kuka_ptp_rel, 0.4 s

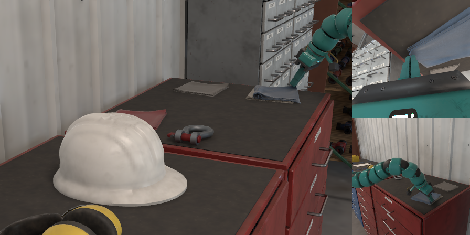R joints 116 26 -7 10 18 -31 -40, 15 -943 37, 27 -44 -86, 84 54 -1, 2. Torso joints 873. Camera 1074 579 458, -36 -89 -29, -93 38 1

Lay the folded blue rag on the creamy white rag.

PTP_REL {A1 -0.05, A2 -0.62, A3 0.11, A4 1.02, A5 -0.60, A6 -0.74, A7 0.06}
GRIP(27.1)
